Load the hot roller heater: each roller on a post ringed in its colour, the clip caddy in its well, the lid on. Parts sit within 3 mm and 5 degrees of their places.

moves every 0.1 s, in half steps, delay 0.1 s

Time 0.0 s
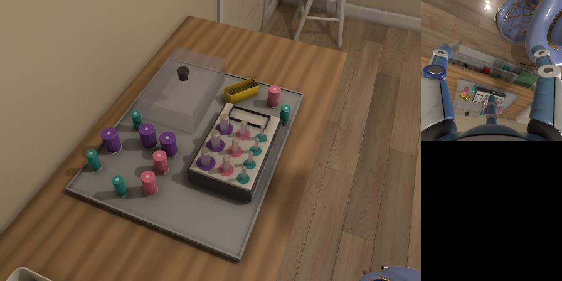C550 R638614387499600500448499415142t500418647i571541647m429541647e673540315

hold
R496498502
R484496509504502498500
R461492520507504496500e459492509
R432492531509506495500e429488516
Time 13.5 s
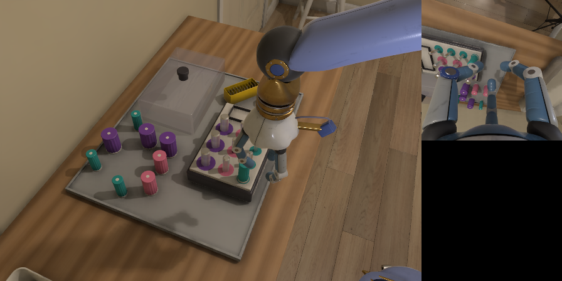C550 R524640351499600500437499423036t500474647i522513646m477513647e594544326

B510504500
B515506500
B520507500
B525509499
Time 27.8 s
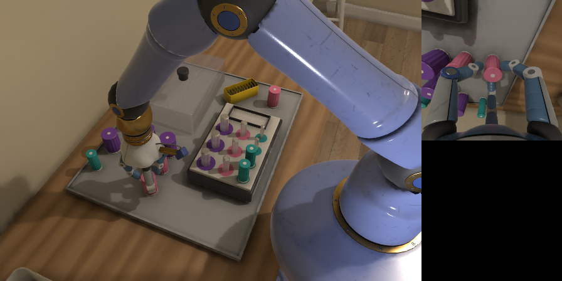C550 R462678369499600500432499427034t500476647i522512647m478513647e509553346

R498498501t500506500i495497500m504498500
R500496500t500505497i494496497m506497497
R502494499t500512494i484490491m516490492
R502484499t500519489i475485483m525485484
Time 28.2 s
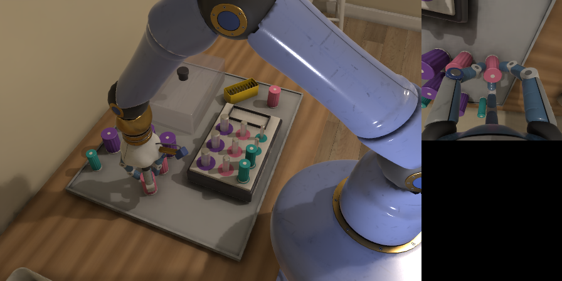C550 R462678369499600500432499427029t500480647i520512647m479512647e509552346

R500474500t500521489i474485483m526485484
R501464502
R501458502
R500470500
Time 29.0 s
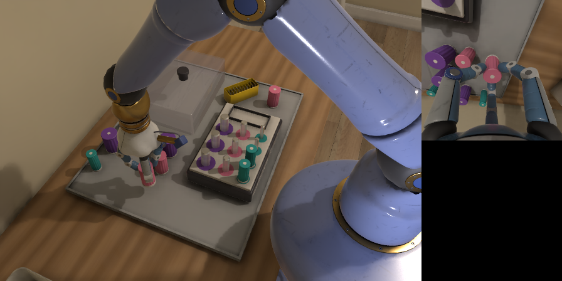C550 R462669369499600500432499427027t500480646i519511646m480511646e513547344

R520476503
R547460506500498500500
R573452512
R587452513499496498500
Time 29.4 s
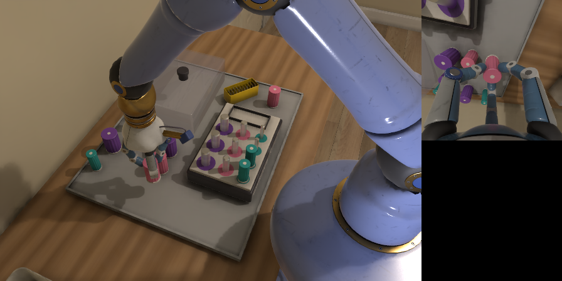C550 R469663370499600500432499426027t500480646i519511646m480511646e522539344

R594456512499496498500
R596456513499496498500
R598456512499496498500
R596464513499496498500
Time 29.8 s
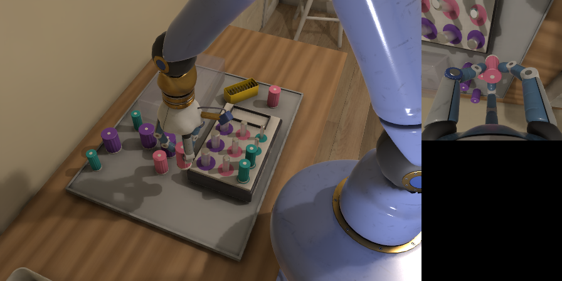C550 R490653373498600500434499425027t500481646i519511646m480511646e538529344

R588474511501496497500
R566494507501496497500
R541510505
R520512503
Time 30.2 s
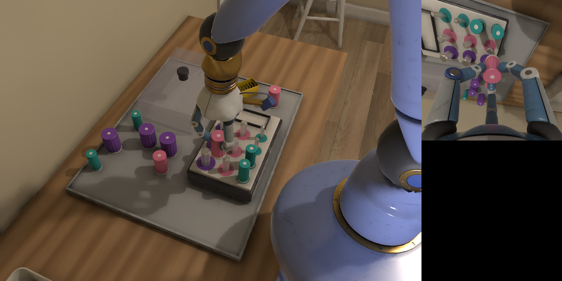C550 R506650375499600500437499423027t500481646i519511646m480511646e548525343

R506506503
hold
R500500500
hold
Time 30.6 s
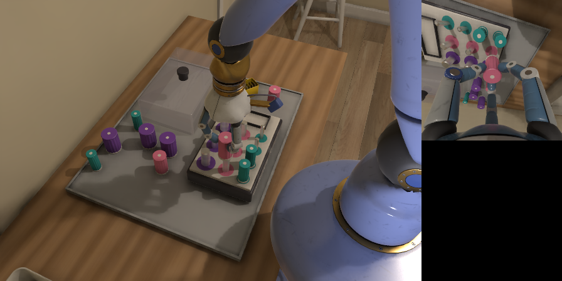C550 R508651375499600500437499423027t500481646i519511646m480511646e548525343

hold
R501506502e490502499
R504516503e483504502
R501522502e481508506
R498526501
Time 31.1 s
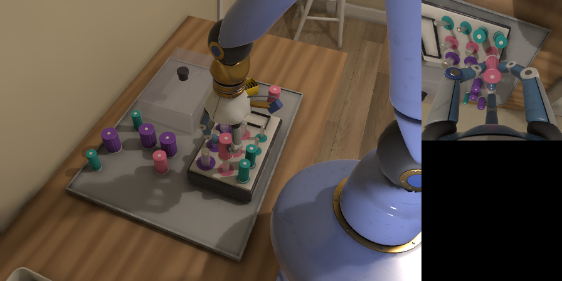C550 R508653375499600500437499423027t500481646i519511646m480511646e545526344

R499536498
R499544498
R497544499
R497538499
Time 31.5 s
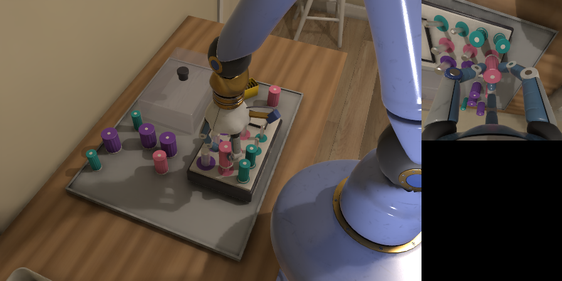C550 R508662375500600500437500423027t500480646i519511646m480511646e538530348

R498526501
R500516500
hold
hold
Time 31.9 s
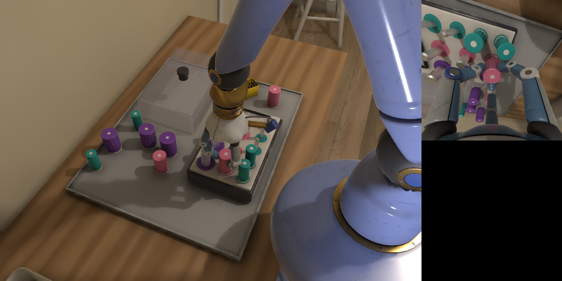C550 R508666375500600500437500423026t500480646i519510646m481511646e535531350

R498506501t500516493i480490490m519489490
Rt500505498i493496497m507496497
R498504501t500499500i500500501m499500500
R498500501t500499500i501500500m499500500
R498488501t500498500i501501500m499501500
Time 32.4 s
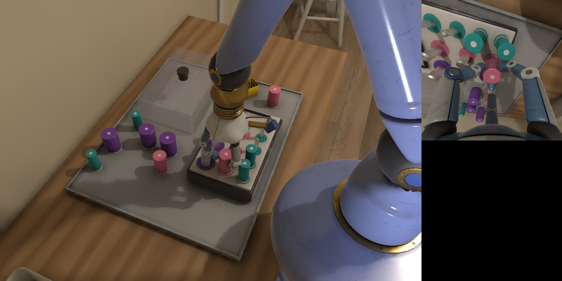C550 R508667375499600500437499423030t500479646i520511647m480512646e535532350

R497472504t500498500i501501499m498501500
R489458504t500494499i504503499m495503500
R477452504t500494500i505503500
R452462508500500500500t500495500i505503500m497502501
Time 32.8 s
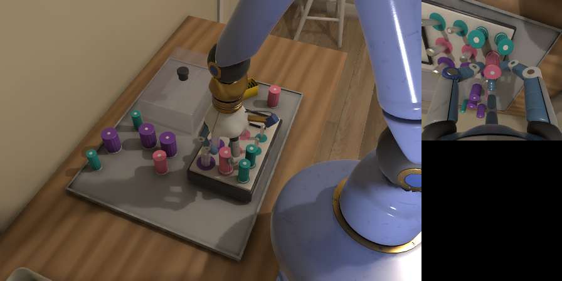C550 R506660376499600500437499423037t500474646i523513646m477514646e540528346

R427476513i502501501
R407492515
R396500514501500502500i499500500
R393508513e437540505
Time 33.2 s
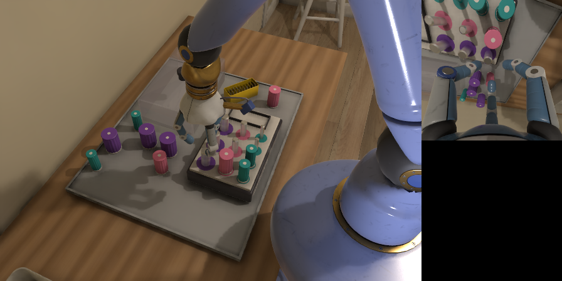C550 R489656379500600500437500423044t500471646i527515647m474515647e531533347

R395512512e437544505
R395512512e439548506
R395512512500500504500e442552507
R393514513
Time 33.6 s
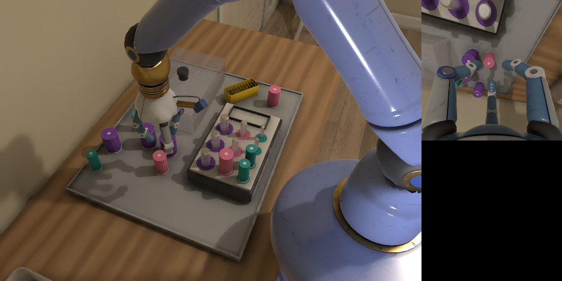C550 R466658382499600500437500423043t500471646i526515646m474515647e517544348

R394516515
R394518515
R396518514
R400522509500500504500
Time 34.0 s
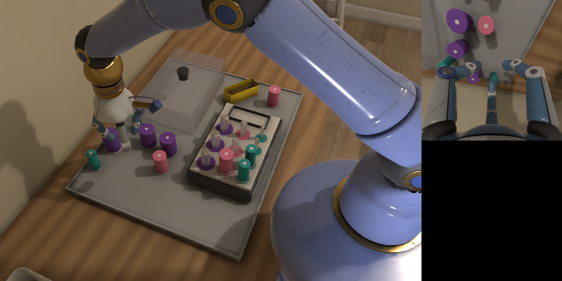C550 R443661385499600500437499423043t500471646i526515646m474515647e505561352

R407528506
R434532505502500504500
R462532505
R484520504
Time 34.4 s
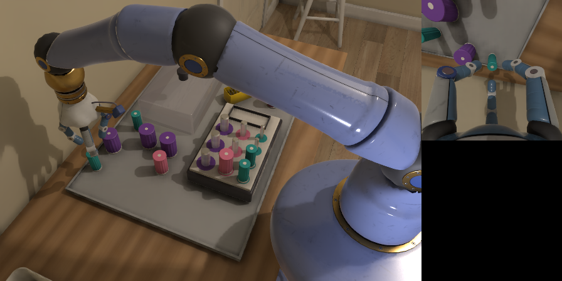C550 R427667386498600501437499423043t500471646i526515646m474515647e497578354

R495510503
hold
R500500500
hold
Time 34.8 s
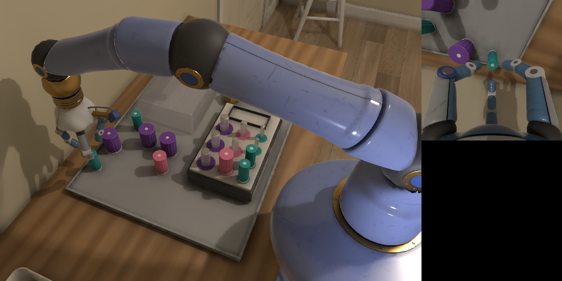C550 R425669386497600501437499423043t500471646i526515646m474515647e497579354

hold
R500506500t500501500i499499500m502499500
R502514499t500506498i492496497m508495497
R502526499t500502500i499499500m502499500
R502536499t500504499i495497499m506496498
